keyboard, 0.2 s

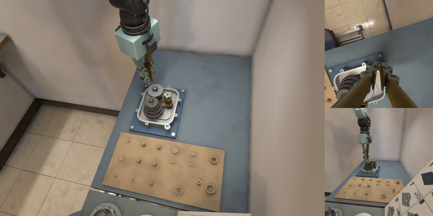R -119 644 551, 0 100 0, 62 0 79, 8. Camera 733, -8 84 53, 100 10 0

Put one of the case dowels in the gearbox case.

> f1 w1 x8
